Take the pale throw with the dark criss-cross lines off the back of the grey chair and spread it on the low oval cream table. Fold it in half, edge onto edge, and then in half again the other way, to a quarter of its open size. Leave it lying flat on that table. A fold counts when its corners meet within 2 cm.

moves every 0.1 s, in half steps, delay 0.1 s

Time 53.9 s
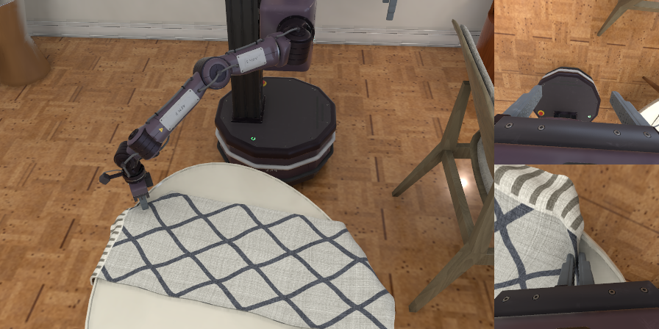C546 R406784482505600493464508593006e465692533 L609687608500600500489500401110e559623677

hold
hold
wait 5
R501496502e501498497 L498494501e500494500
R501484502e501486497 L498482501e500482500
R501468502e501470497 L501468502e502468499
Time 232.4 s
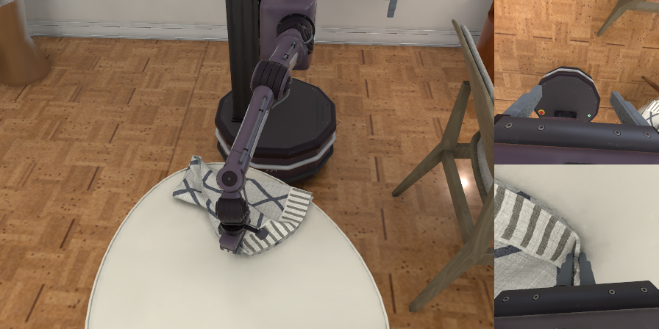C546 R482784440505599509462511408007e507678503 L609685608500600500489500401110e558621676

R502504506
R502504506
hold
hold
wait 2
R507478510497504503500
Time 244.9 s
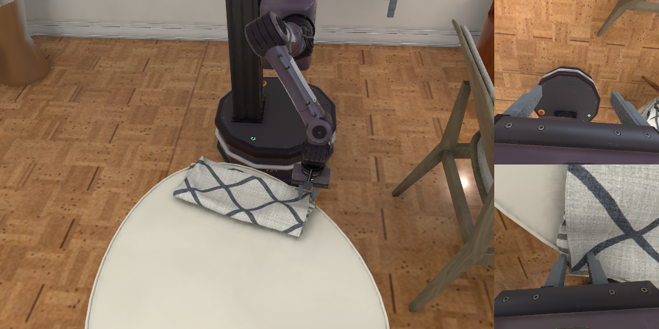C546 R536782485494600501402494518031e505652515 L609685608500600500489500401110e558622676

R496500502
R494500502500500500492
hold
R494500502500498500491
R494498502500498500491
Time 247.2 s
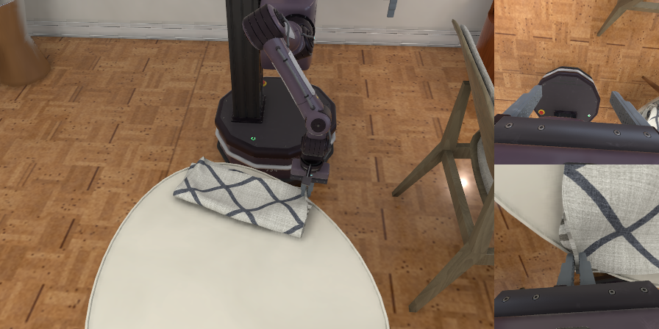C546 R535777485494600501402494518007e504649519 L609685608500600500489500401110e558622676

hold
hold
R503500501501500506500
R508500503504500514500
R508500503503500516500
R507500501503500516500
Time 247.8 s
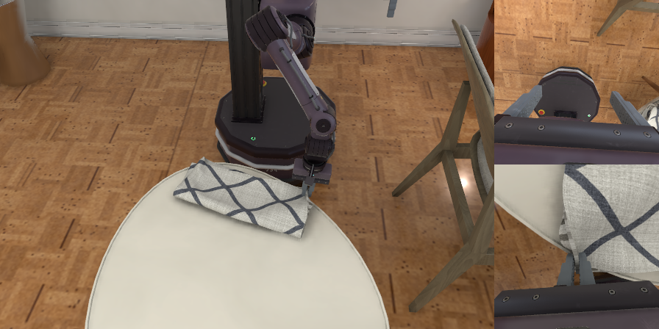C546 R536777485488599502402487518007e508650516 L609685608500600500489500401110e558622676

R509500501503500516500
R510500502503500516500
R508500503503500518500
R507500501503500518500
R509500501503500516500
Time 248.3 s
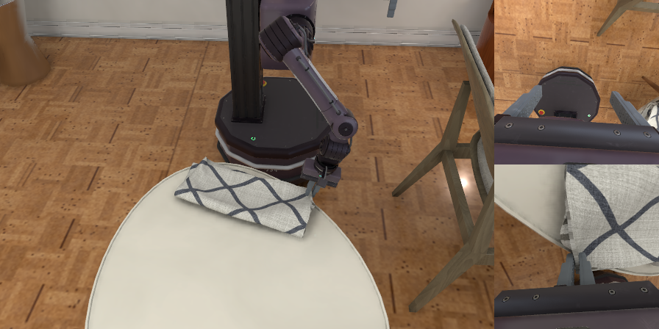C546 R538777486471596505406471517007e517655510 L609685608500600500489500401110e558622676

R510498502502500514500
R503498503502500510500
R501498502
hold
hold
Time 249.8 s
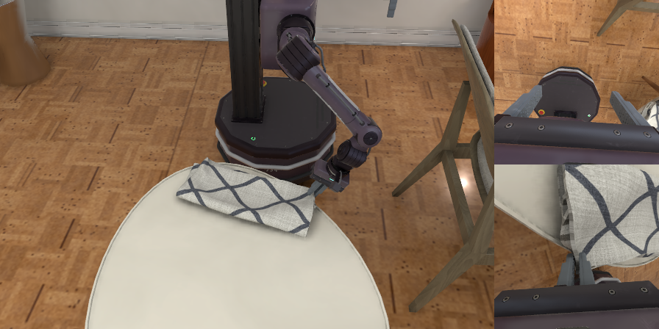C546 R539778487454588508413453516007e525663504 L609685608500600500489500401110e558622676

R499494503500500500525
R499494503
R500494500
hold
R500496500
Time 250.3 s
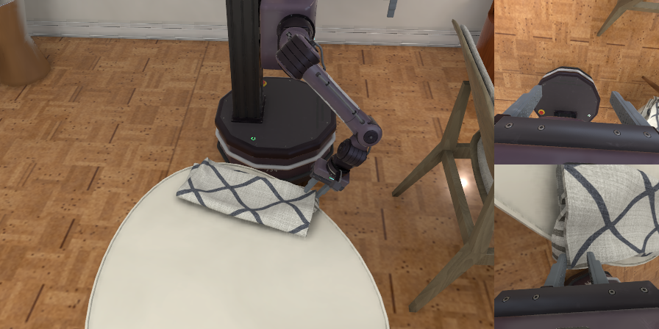C546 R539777487454588509413453516032e525663505 L609685608500600500489500401110e558622676

R503488501e510492502
R509478501e514484507
R511474500e514484507
R510476498e512484508
R508476499
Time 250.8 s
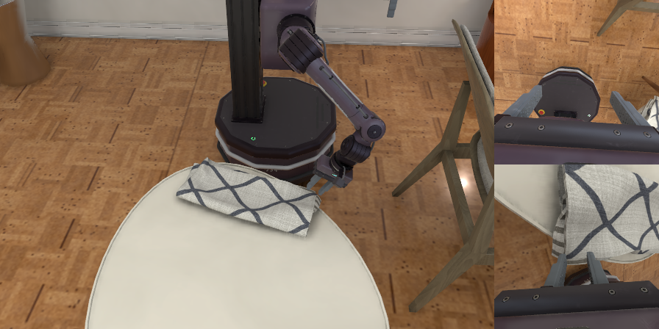C546 R542772486454588508413453516032e527658507 L609685608500600500489500401110e558621676

R508476499
R506476493499500492500
R502480488497500482500
R498480486496500480500
R497480484496500480500e453482518
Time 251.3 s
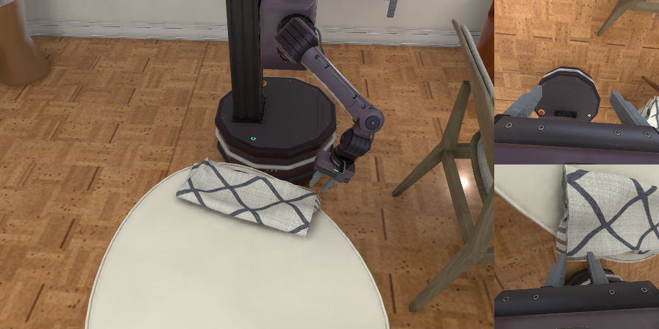C546 R543767484463593507409463517032e521652511 L609685608500600500489500401110e558621676

R500480485495500478500e451486518
R499480487496500480500
R499486492497500488500
hold
hold
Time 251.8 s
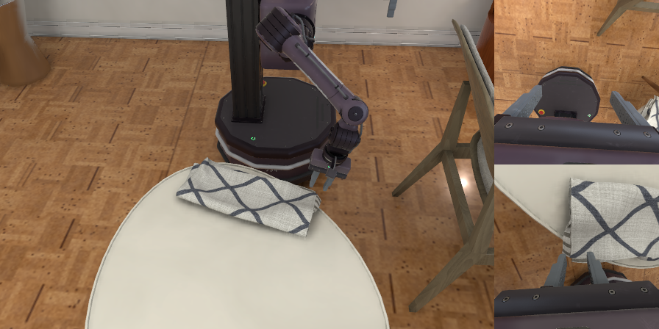C546 R543763481476597504405476518032e512649515 L609685608500600500489500401110e558621676

hold
hold
R455504502498504494516
R413510504497510488533
R398510506496512486500
R400510505496510486540
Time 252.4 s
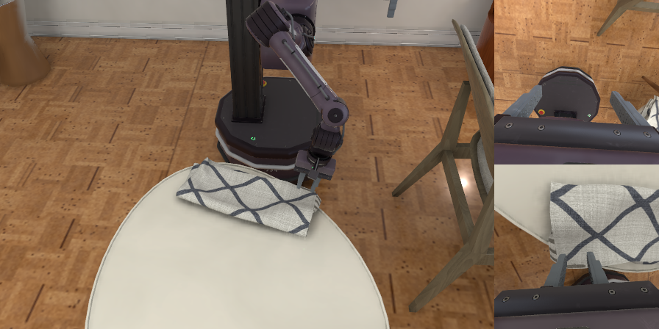C546 R528765481483598504404483523032e502646522 L609685608500600500489500401110e558621677

R399510504495510489540
R405508506495512489540
R431506506498508490538
R457504501498504494500e511484511
R467504499498504496500e574460495
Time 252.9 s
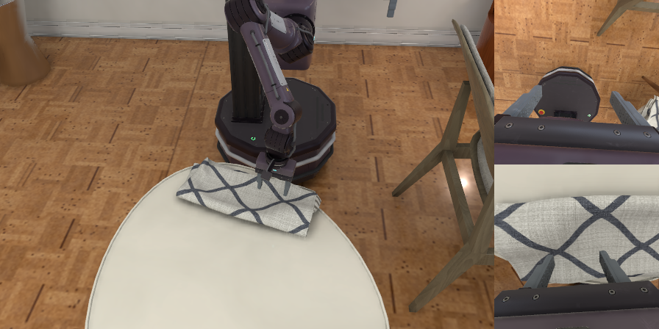C546 R507768482493600502405493531084e494643531 L609685608500600500489500401110e558621676

R467500503498504496500e585462490
R467500503498504496500e547482493
R467502503498504496512e507498497
R456508504498506494500e483508501
R446514501496508491500e479514496
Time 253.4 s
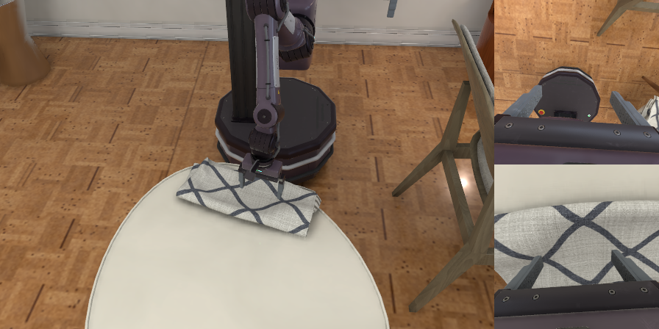C546 R497769483497600501407497536110e504638530 L609685608500600500489500401110e558621676

R457522501e495516483
R477528501e502518475
R490530502500500500500e499522477
R496532502
R498532501
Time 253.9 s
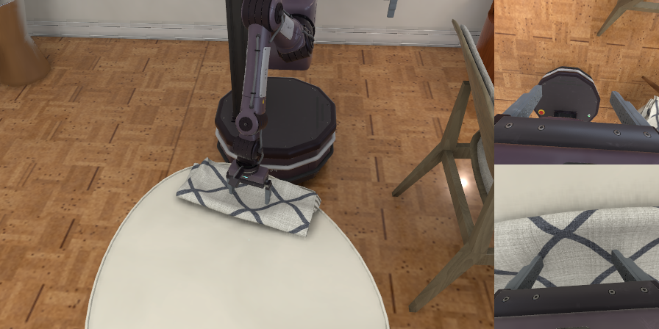C546 R490777483500600500407500538110e502643525 L609685608500600500489500401110e558622676

R501532502
R501520502
hold
R499502503
hold
hold
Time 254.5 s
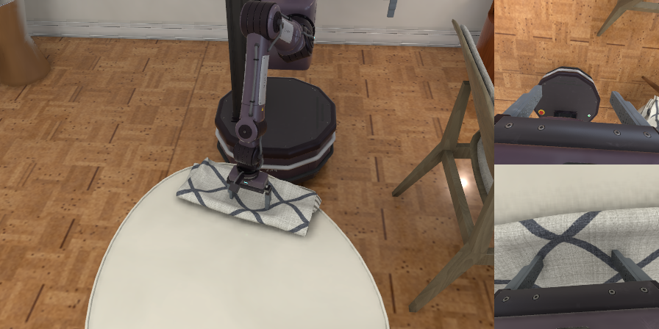C546 R490782483500600499407500538110e502646522 L609685608500600500489500401110e558622676

R499502494
R498502486
R500502478
R498502475
R498502475
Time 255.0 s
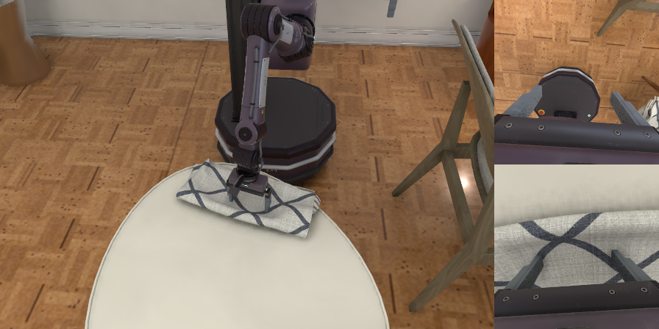C546 R490782479500600500407500538110e502648521 L609685608500600500489500401110e558622676

R499502477
R499502477
R499502477
R500502485
hold
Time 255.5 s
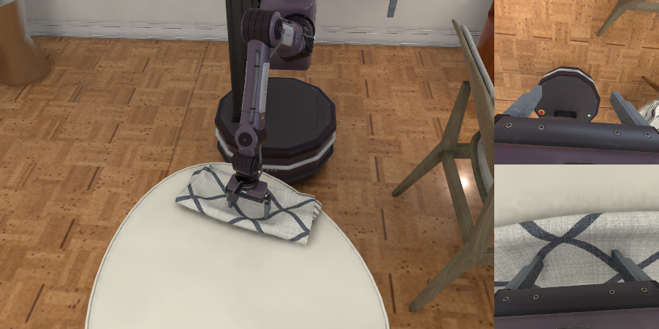C546 R489782473500600500407500538110e502650519 L609685608500600500489500401110e558622676

R501502497
hold
R501502497
R499502487
R500502474
R499502468
R499502468
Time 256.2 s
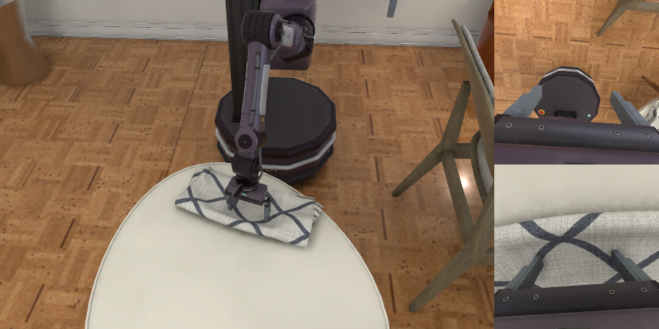C546 R489782470500600500407500538110e502652517 L609685608500600500489500401110e558622676

R499502468
R499502466
R499502466
R499502468
R499502468
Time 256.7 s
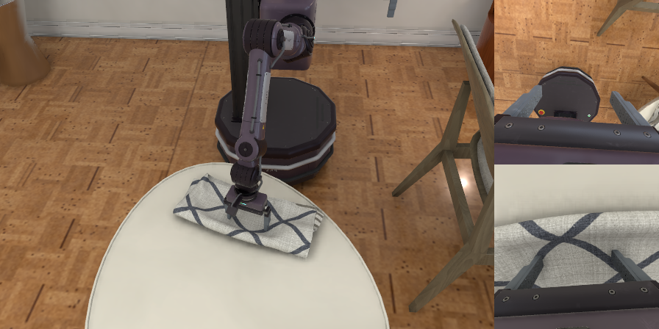C546 R489782461500600500407500538110e503656514 L609685608500600500489500401110e558622676

R499502468
R500502478
R501502491
hold
hold
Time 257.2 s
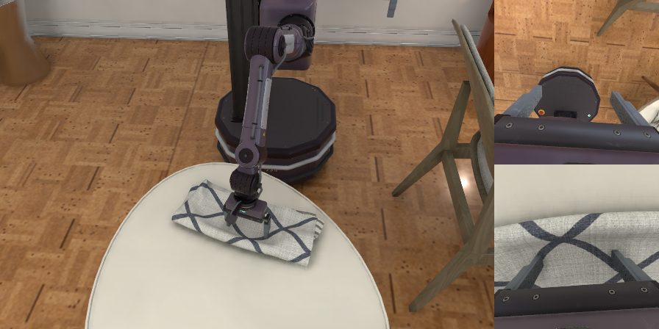C546 R489782456500600500407500538110e504658512 L609685608500600500489500401110e558622676

R499474498
R498448501500498500493
R485444521500492500500
R472454542500482500481
R457466562500474500500
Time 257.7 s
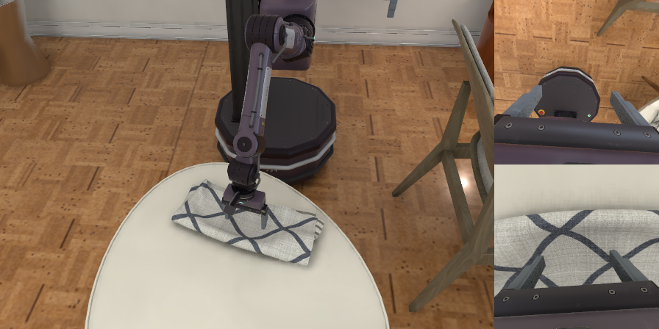C546 R485771460499600500405499531091e504649518 L609685608500600500489500401110e558622676

R449474574499468498488
R445476580499466498500
R443476581500464500488e512470523
R443476581500464500500e533478506
R445478580502466499489e544490492
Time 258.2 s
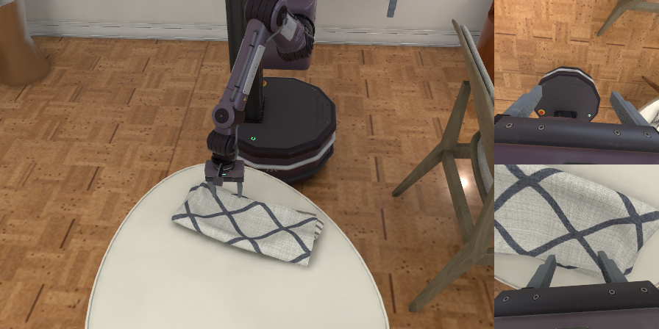C546 R470765481500600499400500498067e507640526 L609685608500600500489500401110e558621676

R445478580502466499500e542504480
R447478575500468500500e535512474
R468486546500480500500e518512481
R491496515e504506494
Re499502498
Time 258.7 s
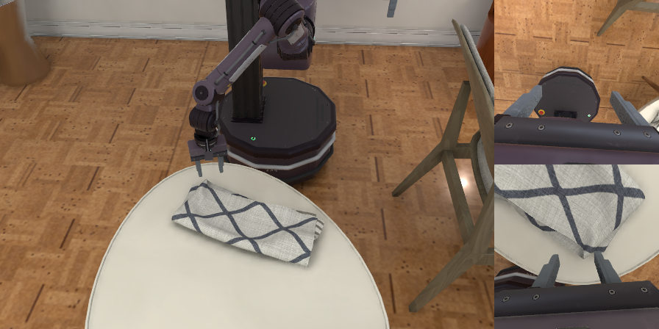C546 R460761496500600500403500476055e515641522 L609685608500600500489500401110e558622676

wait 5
R498500501
hold
hold
hold
R494506502501516502500
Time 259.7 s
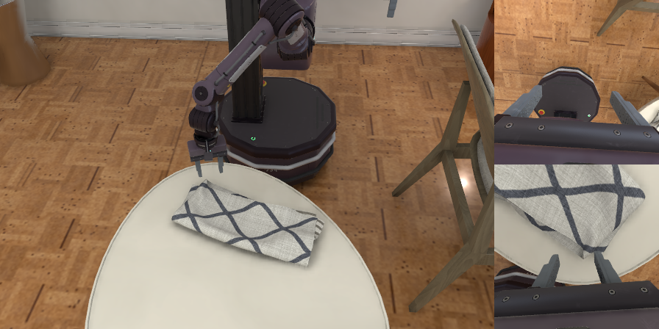C546 R460761496500600500403500476055e515641521 L609685608500600500489500401110e558621676

R489512505504532505497
R489514505505536507500
R488514503505536507500
R486516504505536507500
R487516505505536507500
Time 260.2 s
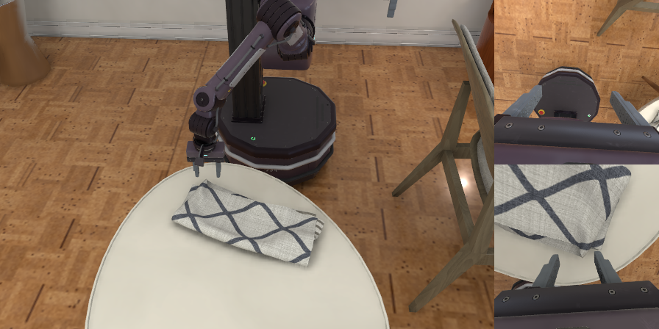C546 R457765497495600505401495509052e512643520 L609685608500600500489500401110e558621676

R489514505505536507500
R489514505504536505500
R487514505504534505500
R489516505505534507500
R492520506504528505497
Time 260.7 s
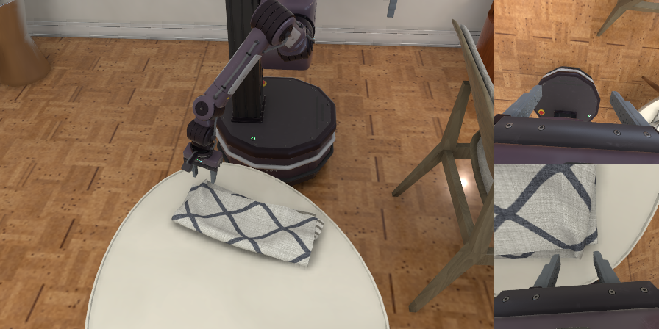C546 R454769498493599512410488542052e509646519 L609685608500600500489500401110e558621676

R493524505502518504500
R493526505501510502497
R494530507501504502497
R496532506500500500497
R498530505
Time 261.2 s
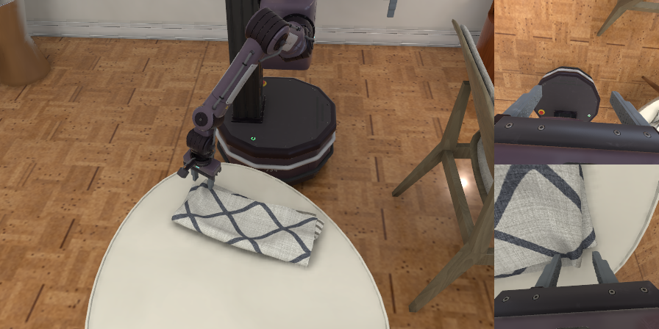C546 R453778499492599515415486550049e505651516 L609685608500600500489500401110e558621676

R499518503
hold
R499500503
hold
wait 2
R500484500
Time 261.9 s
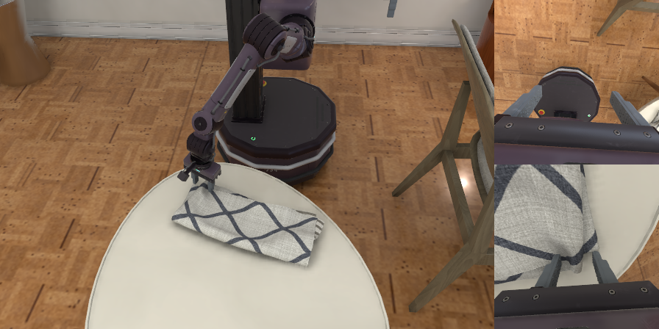C546 R452780500492599514414486550050e504653515 L609685608500600500489500401110e558621676

R499472503500498500500
R500480511495488493500
R501494517493480488500
R500506515496486491500
R498512505
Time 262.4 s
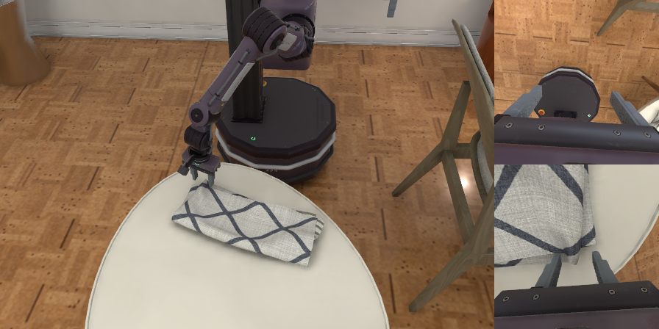C546 R452777502497599511409493541049e503650518 L609685608500600500489500401110e558621676

R500516500
R500516500
hold
hold
hold
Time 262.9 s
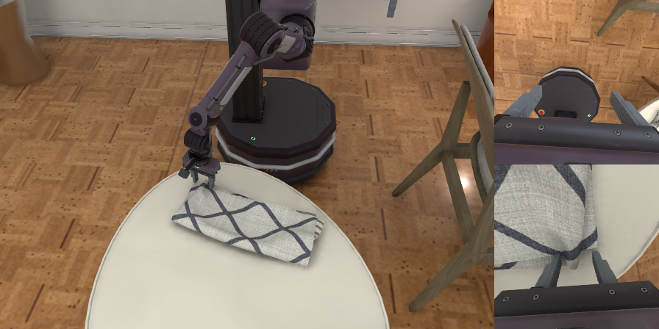C546 R453780502497599511409493541049e502652516 L609685608500600500489500401110e558621676

hold
R500500500500500500491
hold
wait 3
R499498503
R499498503500500500490
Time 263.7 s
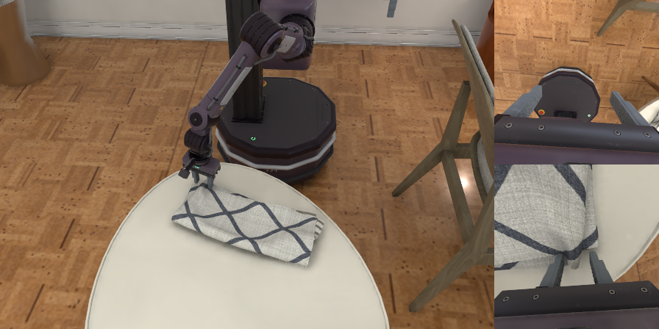C546 R453780502497599511409493541040e502652516 L609685608500600500489500401110e558621676

hold
R500500500500500500490
hold
hold
R498498501499500498480
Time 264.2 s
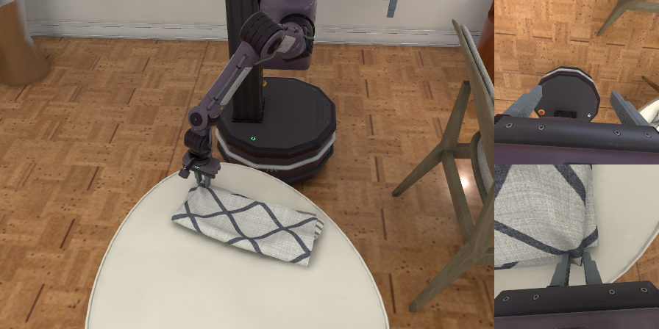C546 R453780502497599511409492541020e502653516 L609685608500600500489500401110e558621676

hold
hold
hold
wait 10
R500478496503498497500
R502456488508498492500
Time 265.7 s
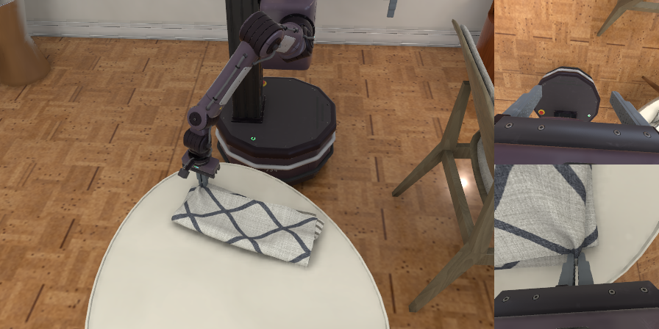C546 R453780502498599511409493541004e502652517 L609685608500600500489500401110e558621676

R503450486509498492500
R501452487509498492500
R501450487507498491500
R502452488507498491500
R500454489509498490500
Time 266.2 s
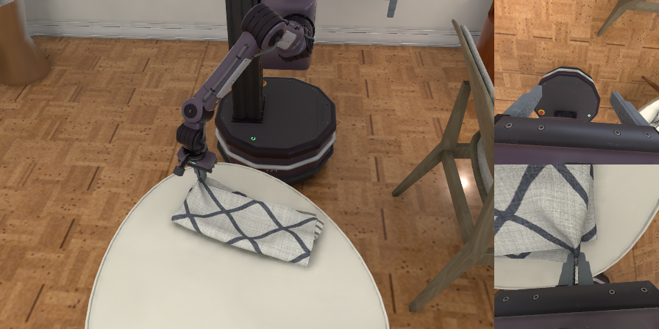C546 R453766498505598519408497539004e503647520 L609685608500600500489500401110e558621676

R495460489509498490500
R491474493
R486486497
R481492502
R480498504
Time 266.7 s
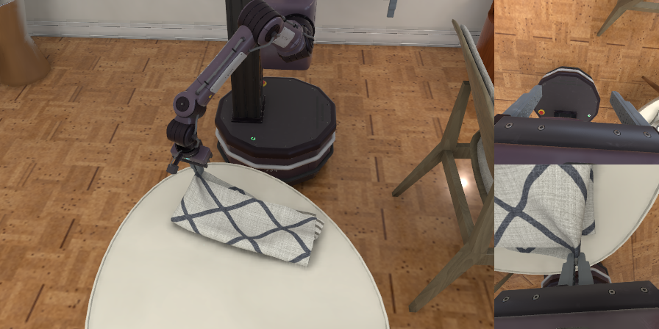C546 R451758496510597524408500538004e500647522 L609685608500600500489500401110e558621676

R488500503
hold
hold
hold
hold
R493498503
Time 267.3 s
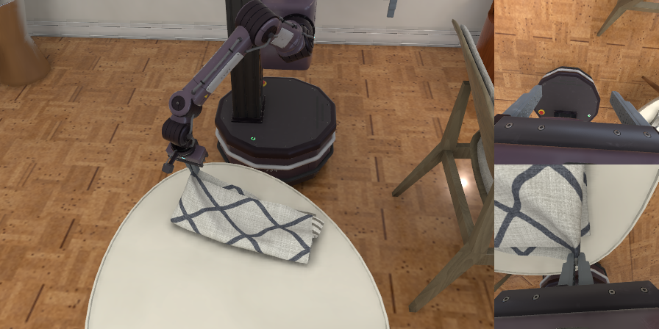C546 R448758496510597524408500538004e499647522 L609685608500600500489500401110e558621676

R487498505e486500508
R485498506e481500512
R485498506e483500511
R485498506e484502509
R486498504e485502506
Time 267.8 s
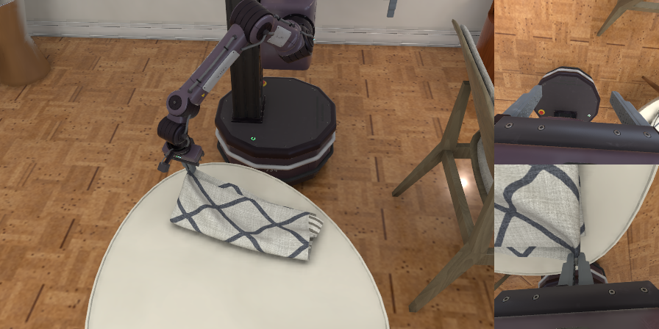C546 R445758498510597524408500538004e495647525 L609685608500600500489500401110e558622676

R491500504e491504504
hold
hold
hold
hold
R496498500
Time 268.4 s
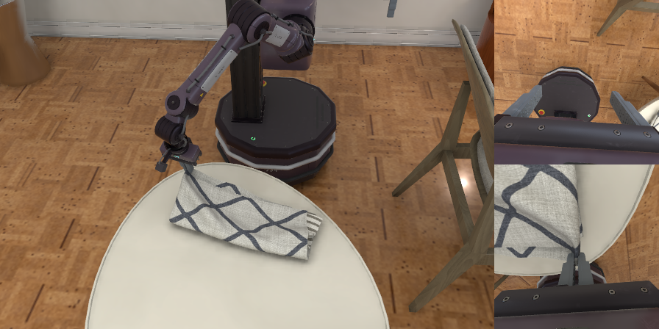C546 R444758498510597524408500538004e494647526 L609685608500600500489500401110e558622676

R491498499
R489498500e489504505
R492498501e487502505
R491498499e491502504
R491500499e492504501
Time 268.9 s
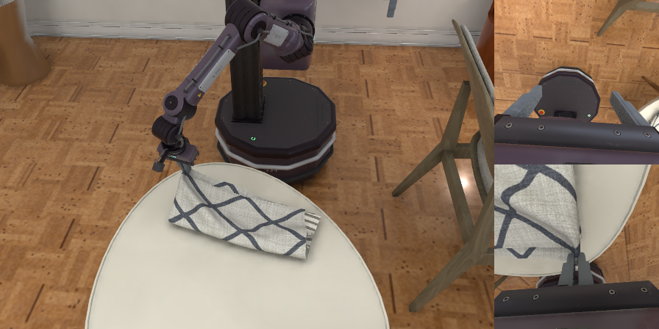C546 R441758498510597524408500538004e492648527 L609685608500600500489500401110e558621676

R494500502e494504501
hold
hold
R500498500
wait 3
R499514507498500501500
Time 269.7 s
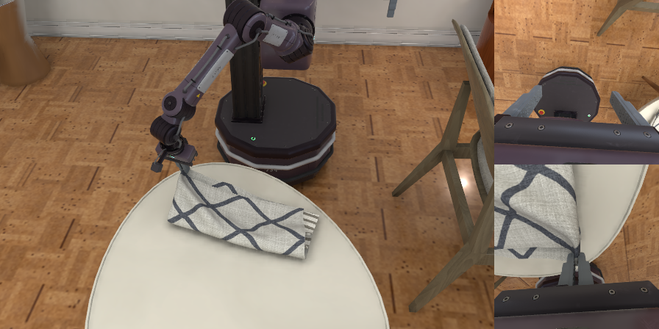C546 R441758498510597524408500538004e491648527 L609685608500600500489500401110e558621676

R497530512494500502500e485508506
R497536512493500503500e479508511
R496532510494500502500e481508510
R498530510494500502500e482508508
R498530510494498502500e482508508
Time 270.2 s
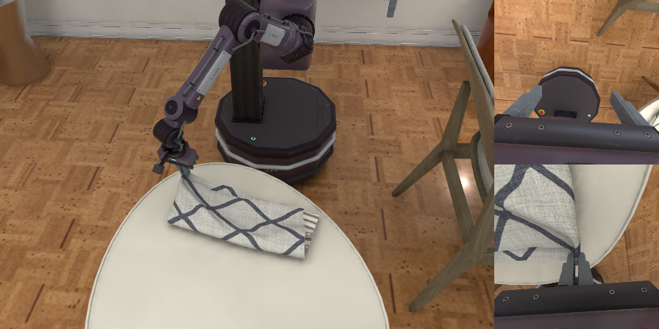C546 R440767500508598519408500538004e487650529 L609685608500600500489500401110e558622676

R498528510494498502500e482510508
R499526509494500502500e484510509
R499524507e484510509
R499524507496500502500e482512508
R499524507496500502500e482510508
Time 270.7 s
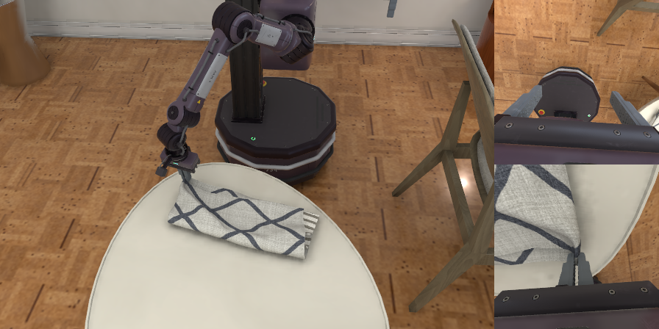C546 R439775502506599515407500538004e482652532 L609685608500600500489500401110e558622676

R501522506496500502500e482510510
R500514504e490506507
Re498504501
hold
hold
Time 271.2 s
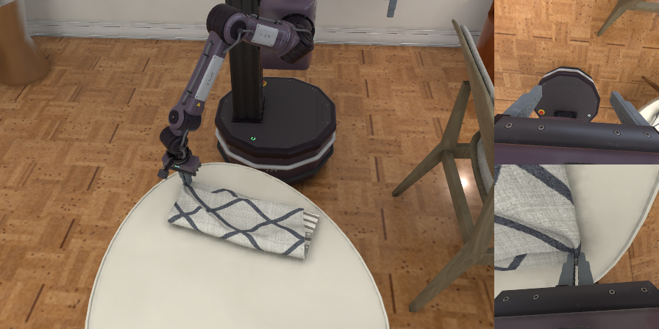C546 R439779503505599513407499538004e480654533 L609685608500600500489500401110e558622676

hold
hold
R501498502497500499510
R500496500497500499518
R500494500500500500500
R498494501500500500530
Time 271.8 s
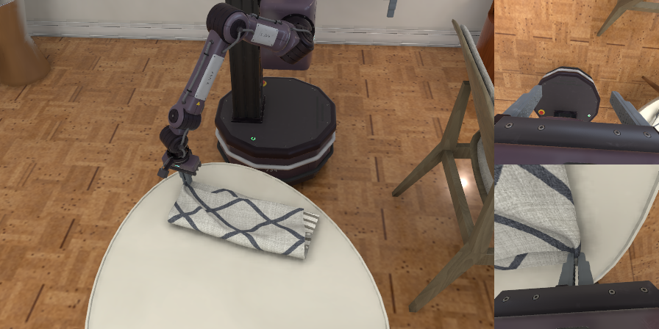C546 R439778503505599513407500538004e480653534 L609685608500600500489500401110e558622676

hold
R500496500
hold
R501496502
R498486501
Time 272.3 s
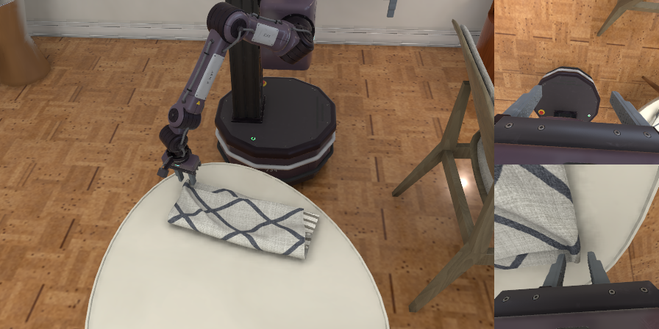C546 R439777503505599512407500538034e480653534 L609685608500600500489500401110e558622676

R498476496
R498472496
R500470496e516486496
R511466489498496501500e527480491
R522462480496492502500e534474492
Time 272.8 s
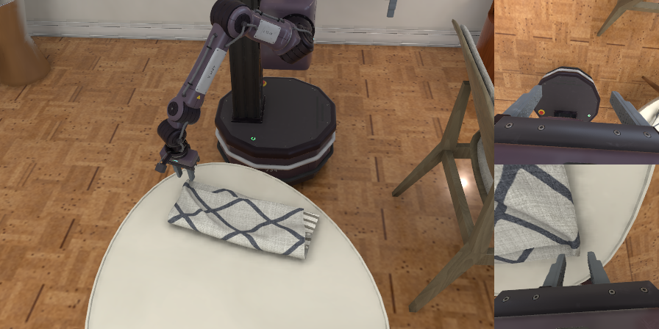C546 R440770502505599512407500537034e484648534 L609685608500600500489500401110e558622676

R535452470494488502500e544466492
R543450464492484501500e553464491
R529470477
R509490492
R500498500500500500500
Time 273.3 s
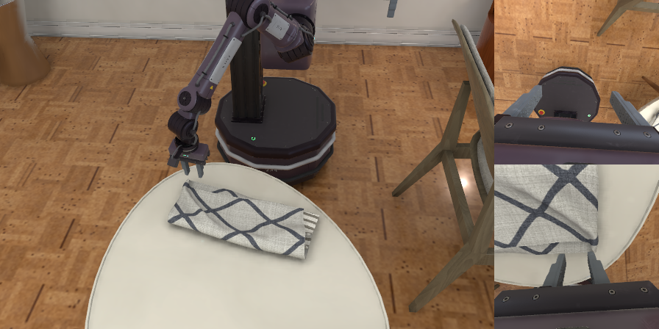C546 R448761495502600508404500528034e494641533 L609685608500600500489500401110e558621676

hold
hold
R540502487498502501504e530496483
R580506473499506503509e562492467
R593508469499506503500e575494462
